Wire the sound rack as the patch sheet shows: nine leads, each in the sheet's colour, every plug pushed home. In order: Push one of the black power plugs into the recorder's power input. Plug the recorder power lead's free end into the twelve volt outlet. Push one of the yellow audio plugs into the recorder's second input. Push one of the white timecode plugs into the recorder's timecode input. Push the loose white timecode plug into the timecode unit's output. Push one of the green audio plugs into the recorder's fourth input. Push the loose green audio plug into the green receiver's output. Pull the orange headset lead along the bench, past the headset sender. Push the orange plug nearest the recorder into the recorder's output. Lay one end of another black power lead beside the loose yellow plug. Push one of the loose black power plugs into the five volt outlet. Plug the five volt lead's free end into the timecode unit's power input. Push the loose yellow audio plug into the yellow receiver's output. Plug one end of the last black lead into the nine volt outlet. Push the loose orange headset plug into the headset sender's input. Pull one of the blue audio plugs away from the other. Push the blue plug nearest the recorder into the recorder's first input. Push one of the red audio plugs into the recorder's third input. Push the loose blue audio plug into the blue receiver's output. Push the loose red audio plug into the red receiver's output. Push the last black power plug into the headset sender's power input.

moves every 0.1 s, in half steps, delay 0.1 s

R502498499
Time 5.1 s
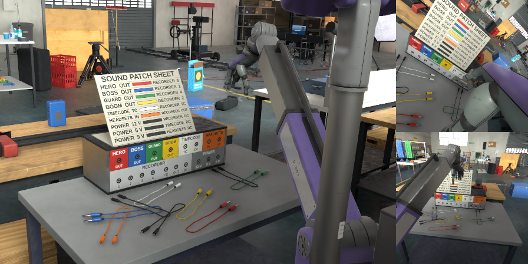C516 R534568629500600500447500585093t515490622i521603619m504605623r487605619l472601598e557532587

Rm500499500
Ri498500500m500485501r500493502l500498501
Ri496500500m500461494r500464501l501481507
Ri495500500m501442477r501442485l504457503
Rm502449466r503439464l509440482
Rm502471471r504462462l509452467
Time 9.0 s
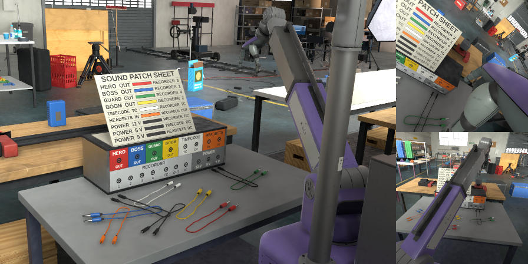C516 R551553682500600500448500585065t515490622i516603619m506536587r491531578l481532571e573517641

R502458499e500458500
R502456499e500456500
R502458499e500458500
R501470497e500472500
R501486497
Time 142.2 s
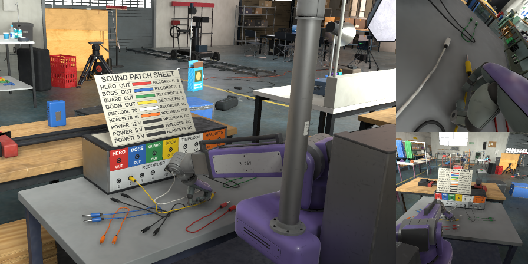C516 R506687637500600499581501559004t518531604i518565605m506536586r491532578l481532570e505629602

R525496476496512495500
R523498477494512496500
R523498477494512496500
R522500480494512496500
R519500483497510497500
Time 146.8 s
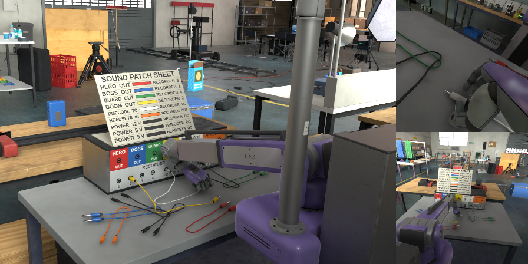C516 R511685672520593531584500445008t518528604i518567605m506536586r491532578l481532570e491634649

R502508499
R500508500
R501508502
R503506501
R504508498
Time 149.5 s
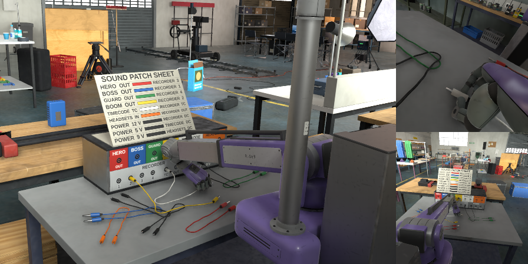C516 R511683672520593531583500445000t518536604i519558604m507533579r492530572l483531563e491632649

R506468498m500499496r500499496l500499496
R504468500m500499496r500499496
R501468506m500499496r500499496l500500498
R498472510500496500500m500500496r500500496l501501498
R498480510500492500500
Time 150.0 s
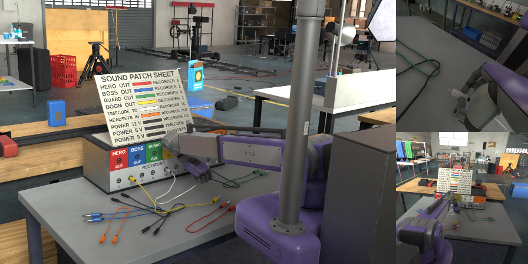C516 R511675673520593531584500445000t518536604i519558604m507532573r492528567l483530558e492625650

R499484507500486500500
R497486508501480502500m500501498r500500497
R497484512501476502500
R497480514501472502500
R496480517501472502500
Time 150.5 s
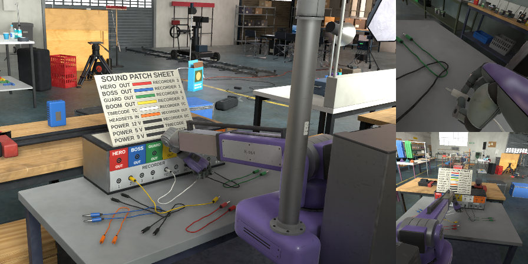C516 R510672676513593534592501461000t518536604i519558604m507533570r492529565l484531557e492622647

R496480517501472502500
R493482520501472502500
R494482522501470502500
R492480523501470502500
R494478522501470502500
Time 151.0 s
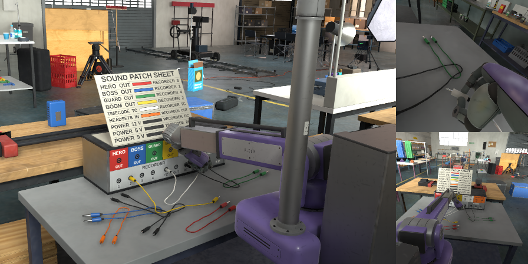C516 R507667681503593536599502485000t518536604i519558604m507533570r492529565l484531556e494618644

R493480520502470504500
R495482519502472504500
R496482521501472502500
R497482523501472502500
R495482524501470502500
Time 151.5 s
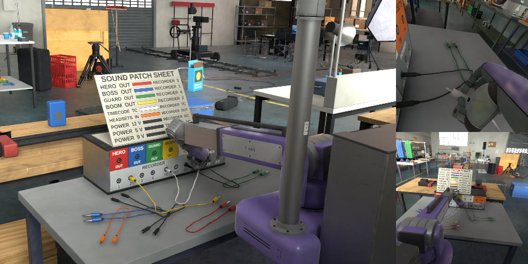C516 R505663687493593535599504510000t518536604i519558604m507533570r492529565l484531556e498613643

R494482522502470504500
R493482520502470504500
R495480519501472502500i501493496
R493482520501472502500i501494496
R493484520501472502500
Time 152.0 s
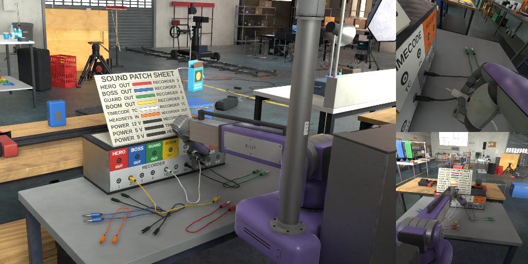C516 R503659692482593532593506535000t518536604i519557604m507533570r492529565l484531556e502610643

R492484521501470502500
R493484520501470502500i501494497
R494486518500472504500
R496486515500472504500
R497488514501476502500
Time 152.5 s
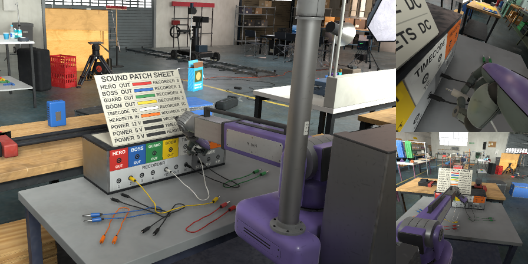C516 R500656697473593526581508558000t518536604i519557604m507533570r492529565l484531556e508606644

R497488514501480502500
R494490518501488502500
R490490522
R488492523
R487494521
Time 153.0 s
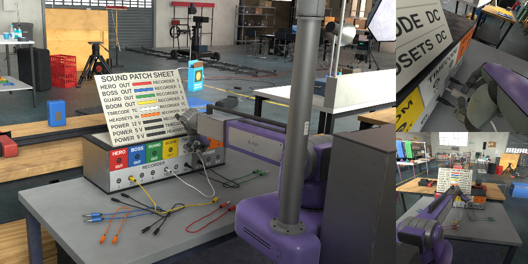C516 R497654702470592524575508565000t518536604i519557604m507533570r492529565l484531556e508605648

R491496515
hold
hold
hold
R500498500
R499498503500498500500
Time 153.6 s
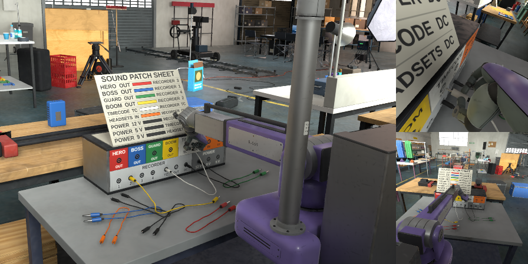C516 R496653704470592524576508565000t518536604i519557604m507533570r492529565l484531556e507605650

R497498503
R497498503
hold
hold
hold
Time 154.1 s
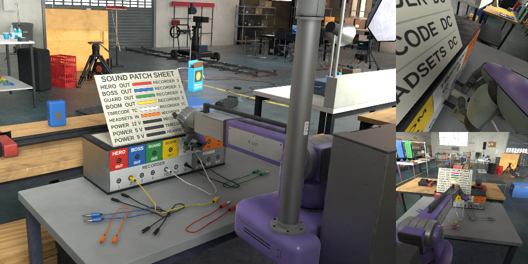C516 R495653704470592523575508566000t518536604i519557604m507533570r492529565l484531556e506605651

R503498501
R499498503
R497498503
R497498503
R499498503
R497498503
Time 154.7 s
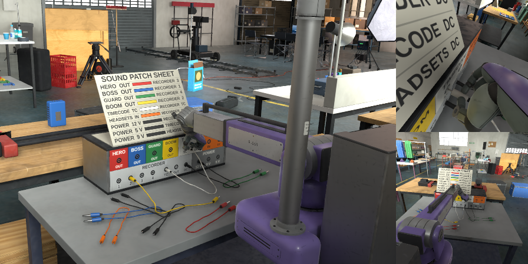C516 R494654705470592524575508566000t518537604i519557604m507533570r492529565l484531556e505605652

Rt500505496i501493496
R502498499t501506495i502492495l500500501
Rt501507495
Ri502491495
hold
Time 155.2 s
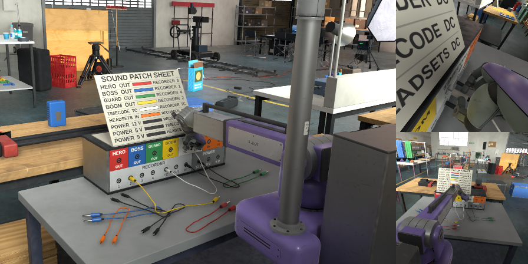C516 R494654705470592524575508566000t518537604i520557604m507533570r492529564l483531557e505605652

hold
hold
Rt499505496i500493496
R498498501t500507495i501492495
R497496503i501491495
R496498506t501509494i502490494
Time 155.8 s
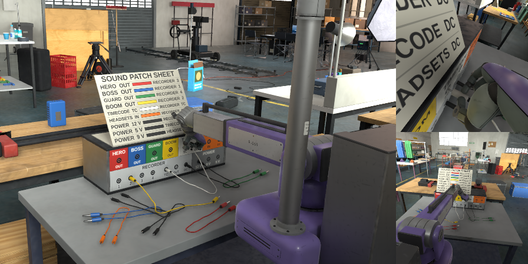C516 R494654706470592524575508566000t517537604i520557604m507533570r492529564l483531557e505605652

R495500509t501511493i502489493
R495500509t502513491i503487491
R495498509t502514490i503486491
R493500509t503516488i503485489
R492502512t504518487i504483488
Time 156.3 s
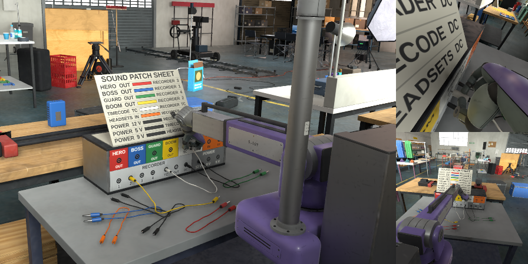C516 R493653707470592524575508566000t516537604i519556603m507533570r492529564l483531557e504605654

R490502513500498500500
R490502513
hold
hold
R498502505
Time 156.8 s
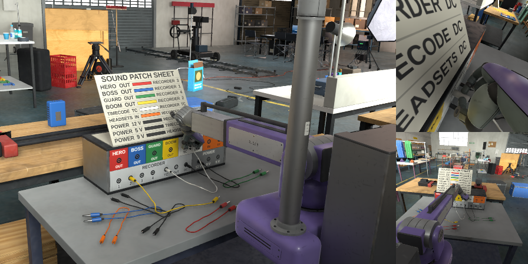C516 R492653708470592524575508566000t516537604i519556603m507533570r492529564l483531557e503605654

R498500501t503514490i503487492
R500500500t501505497i501495498r500500499l501500500
Rt500499500i500501500r500500499l500500499
Rr499500500l500500501
R499502503t500499500i500501500r499500500l500500501
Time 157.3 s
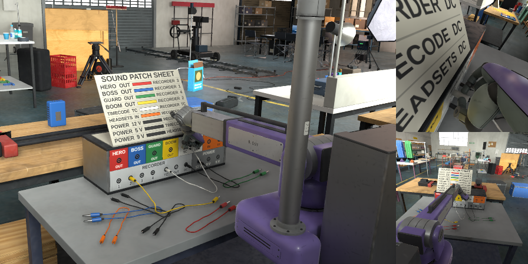C516 R492653708470592524575508566000t516536604i519558603m507533570r492528564l483531556e503605654

Rt500499500i500501500r500500501
Rt500496501i499503501r501500500
Rt500492500i498507502m500500504r500500503l500500504
Rt500490499i498511502m500501506r500501505l500500505
Rt501495499i499507501m500502511r499501505l500501509
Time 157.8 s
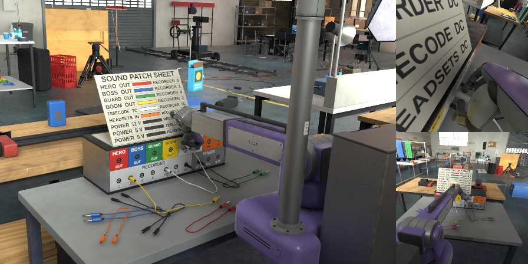C516 R492654708470592523575508566005t516528604i518565605m507533574r492529568l483531560e503605654

Rt501499500i499502500m500501506l500501506
Ri500499500m500501503r500501503
R504496498t501501500m500501503r500501503l500501502
R508492492m500502504r500501503l500501502
R515486485m500501503r500501503l500501502
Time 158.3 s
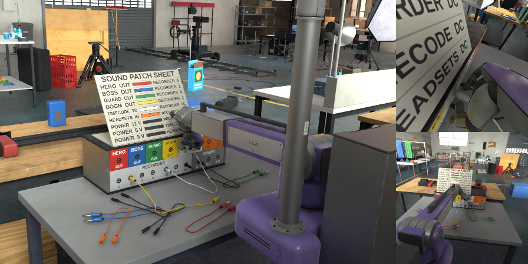C516 R492653708470592523575508566009t518528604i517568605m507535582r492530574l482532566e504605654

R523480473m499501503r500501504l500501505
R530476468m499501503
R539476470l500500503
R549480477500502500500m500501502
R547488487500510500500
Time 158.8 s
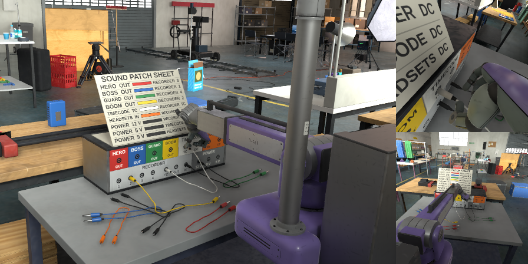C516 R500648701470592524575508566009t518528604i517568605m506536586r492531579l482532570e511601647

R543496495502520499500
R545504505504528498500m500500501
R554510510504534498500
R557516517504536498500
R560518522503536497500
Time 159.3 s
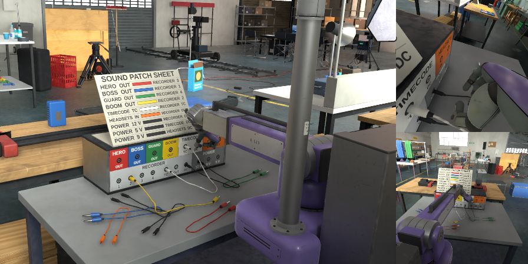C516 R513650703477592532588506546009t518528604i517568605m506536587r492531579l482532570e515603649

R559520525503534497500
R560520524501536497500
R561520522503536497500
R563518521503536497500
R565518520504534498500
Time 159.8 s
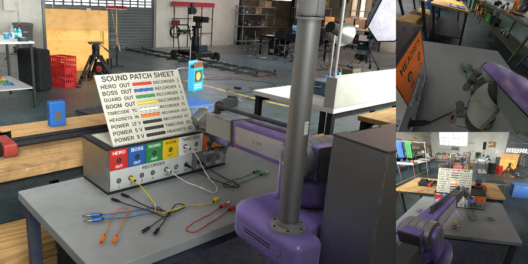C516 R529655709490591540598503517009t518528604i517568605m506536587r492531579l482532570e519608659

R564518523504534498500
R564518523503536497500
R560520524503536497500
R560520524503536497500
R559518525504536498500
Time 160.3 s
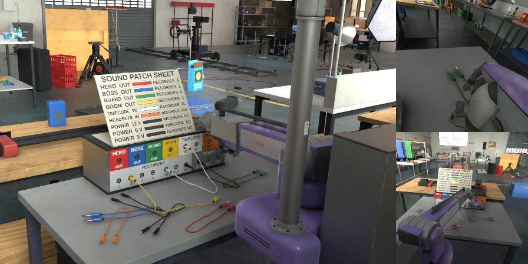C516 R544661715504590543599501487009t518528604i517568605m506536587r492531579l482532570e524614671

R561516526504536498500
R561516526502534499500
R563518525501534497500
R562520524503536497500
R561524520503536497500
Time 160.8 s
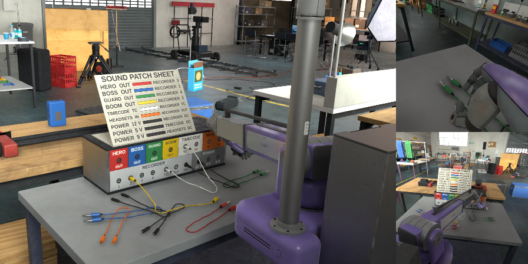C516 R560665722519589542590501457009t518528604i517568605m506536587r492531579l482532570e532619686

R555524518504534498500
R546524515504532498500
R534522514502528499500
R530530513501518497500
R527538512500508500500
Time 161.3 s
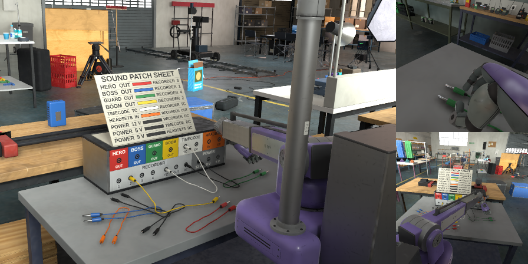C516 R571672726530588537577501436009t518528604i517568605m506536587r492531579l482532570e539626698

R518546507500502500500
R510544502
R504538498
R502526499
R502512499
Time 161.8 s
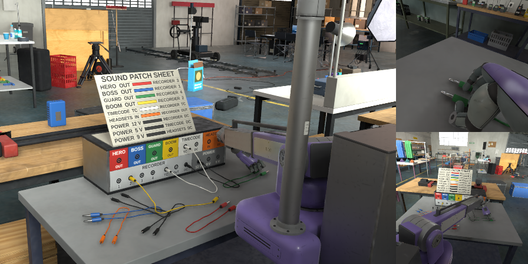C516 R574683727531588537576500436009t518528604i517568605m506536587r492531579l482532570e541635700

hold
R501500497
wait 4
R499500498500502500500
R498504496500504500500
R498508494502504499500
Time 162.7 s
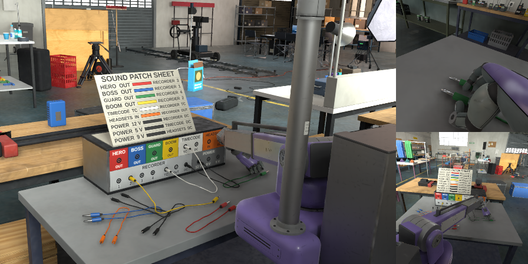C516 R574684727531588537576500435009t518528604i517568605m506536587r492531579l482532570e541636700

R499508494
R501508497500502500500
R502508499
R502508499
R500506500
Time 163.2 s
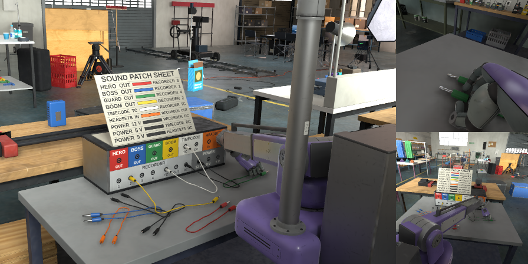C516 R574686727532588536575500434009t518528604i518568605m506536587r492531579l482532570e541638701

R500504500
R502496499
hold
hold
R501498497
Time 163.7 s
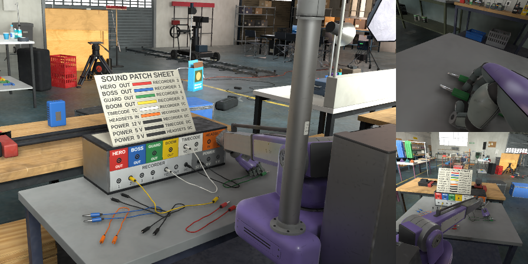C516 R574687727532588536575500434009t518528604i518567605m506536587r492531579l482532570e541638701

hold
hold
Rt500501500i500499500
Rt500505500i501495499
hold
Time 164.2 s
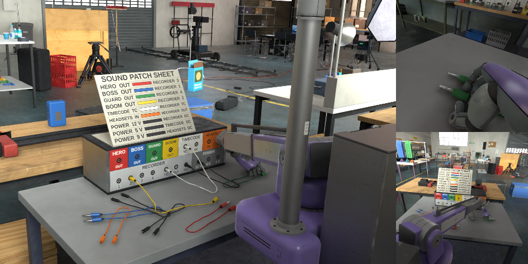C516 R574687727532588536575500434008t518528604i518567605m506536587r492531579l482532570e541638700

Ri501495499
Rt500502500i501495499
hold
Rt500502500i500496499
Rt500500499i500499500r500500499
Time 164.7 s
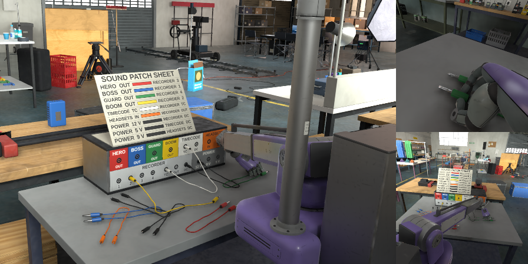C516 R574687727532588536575500434000t518533604i519560604m506536587r492531579l482532570e541638700

R502500499t500502498i500498499m500499496r500499496l501499497
Rm500498496l501499496
R502502499t500504498i500496498m500498496r500499496
Rt500503499m500498496r500499496l501499496
Ri501496498m500498496r500499496l501499496
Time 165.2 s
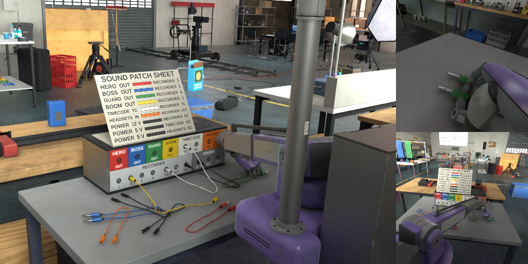C516 R574687727532588536575500434000t518534603i519559604m506534583r492530575l483531566e541639701

Ri501495498m500499496r500499496
Rm500499496r500499496l501500497
Rm500499496r500499496l501500497
hold
R502500499m500500497r500500496l500501498
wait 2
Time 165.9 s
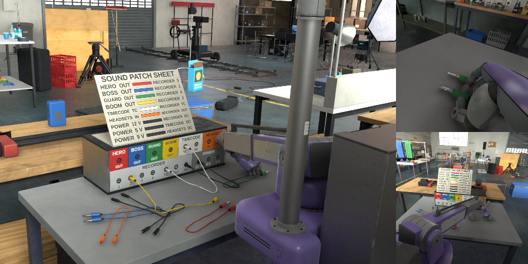C516 R574687727532588536575500434000t518535604i519560604m506533574r492529567l483531559e541638701

R501490497t499503498i501494496m500500499r499500498l501500501
R501482497t500507496i502490494
R503472497t501511494i503487492m500500498r500500498l501500500
R504466494r500500497
R502464490t501512493i503487492m500500497l500500499
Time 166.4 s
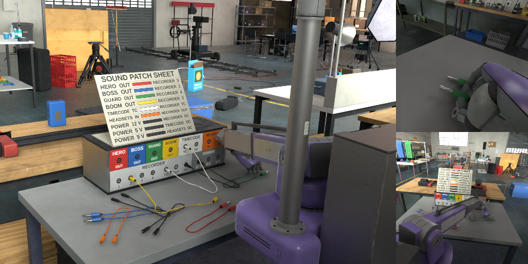C516 R574682726532588536575500434000t518535604i519558603m507533572r492529566l483531558e541634700

R501466487
R499468483500498500500t501513492
R500468480499496498500
R502466473499490498500
R501462467500482500500
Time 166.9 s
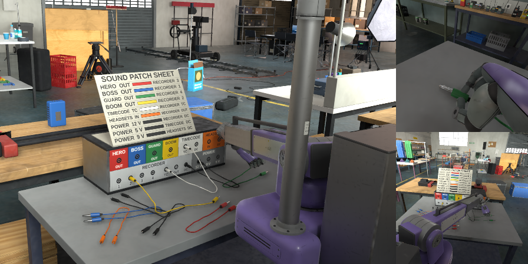C516 R574674722531588537577500436000t518535605i519558603m507533570r492529565l483531557e541627694

R499452457500476500500
R495442448502474499500
R493442442502474499500
R489446439500476500500
R483452440499478498500
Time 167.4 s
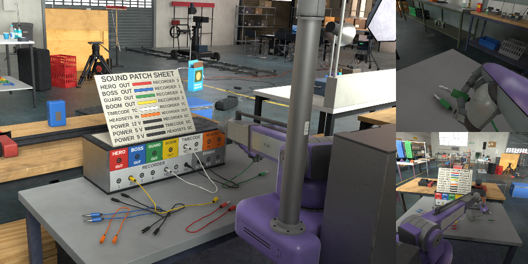C516 R572661710522587543589500454000t518535605i519558603m507533570r492529565l483531557e542616674

R476456438499478498500
R471460436500478500500
R470462435500480500500t501513491i502488493r500500498l501500500
R466466436500482500500
R463470438500484500500
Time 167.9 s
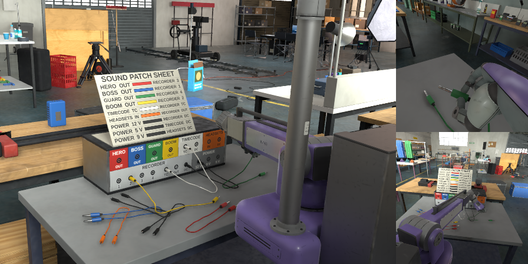C516 R564652694515587547596499471000t517535605i522558603m507533570r492529564l483531557e539608652

R458470437498484501500
R458472437498482501500
R457476440500482500500
R453480442500482500500
R454484443500486500500
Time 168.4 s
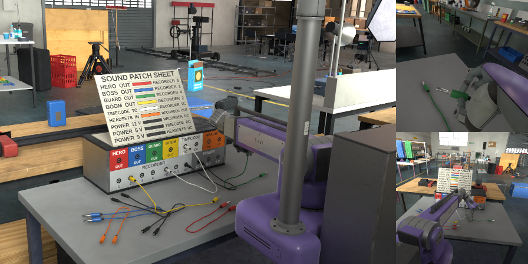C516 R553645679507587548599499486000t517536605i523557603m507533570r492529564l483531557e533602632

R457490444498488501500t503513490
R457494444498492501500
R454496448
R452500449500498500500
R450504449
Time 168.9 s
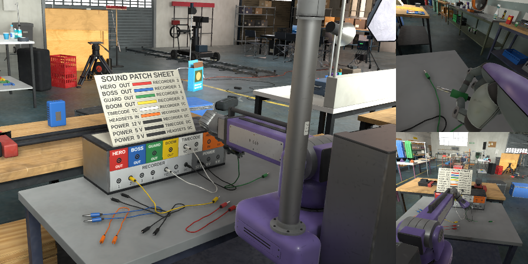C516 R541644665505587549600499492000t518536605i523558604m507533570r492529564l483531557e525601619

R453508451
R454510454
R454510454
R452510453
R450510454498498501500t503514489i499489494
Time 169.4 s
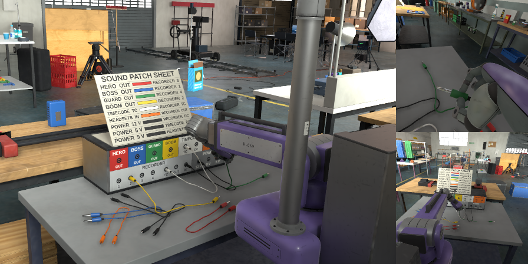C516 R528646653505587549600499493000t518536605i523558604m507533570r492529564l483531557e515603609

R453510455
R456510458
R461510464
R471508473
R481506480
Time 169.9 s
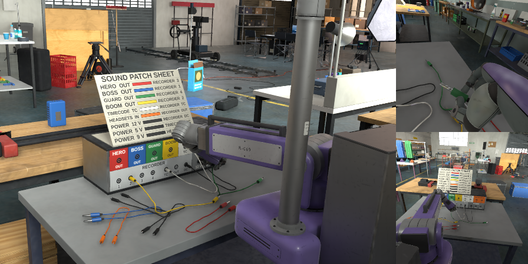C516 R517649643504587549600499493000t520536604i519558604m507533570r492529564l483531557e507605601

hold
R498500496
hold
hold
hold
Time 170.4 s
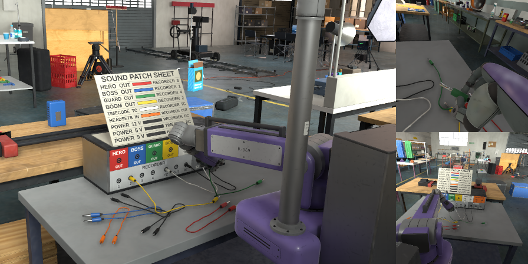C516 R516649642504588548600499494000t520536604i519558604m507533570r492529564l483531557e505605600

hold
R501500502501500502500t500513491
hold
hold
hold
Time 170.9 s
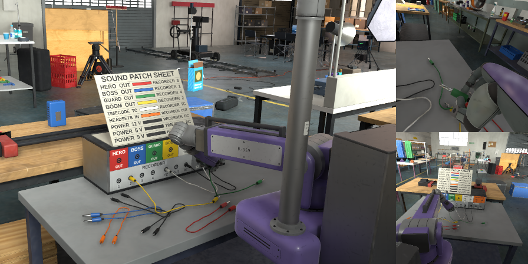C516 R516650642503587548600500494000t519536604i519558604m507533570r492529564l483531557e506605600

R496502502500496500500t501516488i503485490
R487504501499492503500t501517488i503484490
R477510503500486504500
R472514505498482505500i503484489
R465520509498478505500
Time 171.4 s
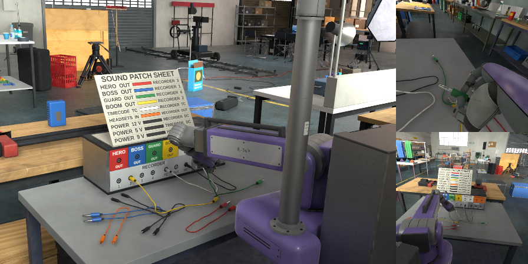C516 R511652643498588548600502502000t519536604i519558604m507533570r492529564l483531557e504607599

R459522506499476507500
R455522506499472509500
R454522509499472509500
R455522511499472507500
R455522511497472508500
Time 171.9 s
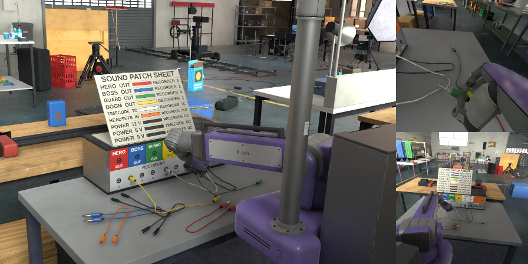C516 R499658645482588545597507524000t519536604i519558604m507533570r492529564l483531557e502610597

R456520514498472510500
R460522517498472510500
R458524524499474509500
R454528530499478507500
R452530540497480508500
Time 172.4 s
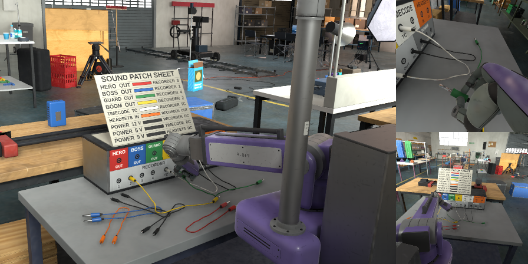C516 R487664649467587537588514545000t519536604i519558604m507533570r492529564l483531557e500614600

R452532545497482508500
R451528549497484508500
R451526549497484508500
R455524552496484506500
R459524552496484506500
